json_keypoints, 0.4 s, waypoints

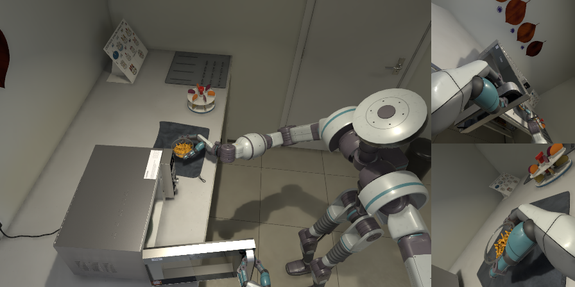R 765 -490 71, 98 2 -21, 3 -100 0, 115, tips 20 -15 151, 29 127 155, 5 114 155. L 607 264 223, -6 -99 -8, -100 6 1, 0, tips 20 -45 151, 33 -70 153, 8 -62 148. Base. Camera 858 754 1439, -15 -66 -73, -98 20 2
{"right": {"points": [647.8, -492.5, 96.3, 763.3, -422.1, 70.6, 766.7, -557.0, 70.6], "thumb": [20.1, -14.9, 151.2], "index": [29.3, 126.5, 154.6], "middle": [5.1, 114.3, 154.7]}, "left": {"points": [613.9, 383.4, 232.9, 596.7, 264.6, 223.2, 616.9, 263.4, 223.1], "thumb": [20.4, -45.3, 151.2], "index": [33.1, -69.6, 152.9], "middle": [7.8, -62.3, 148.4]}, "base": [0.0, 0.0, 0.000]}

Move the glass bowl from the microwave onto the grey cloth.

{"right": {"points": [659.3, -519.7, 74.8, 776.6, -459.8, 49.5, 776.6, -579.4, 49.7], "thumb": [21.4, -3.1, 154.4], "index": [29.3, 120.6, 156.2], "middle": [5.6, 111.6, 154.6]}, "left": {"points": [612.0, 384.5, 232.4, 596.1, 265.6, 222.1, 616.1, 264.6, 222.1], "thumb": [19.4, -60.2, 146.3], "index": [30.9, -56.7, 148.2], "middle": [7.8, -53.5, 143.1]}, "base": [0.1, 0.1, 0.000]}
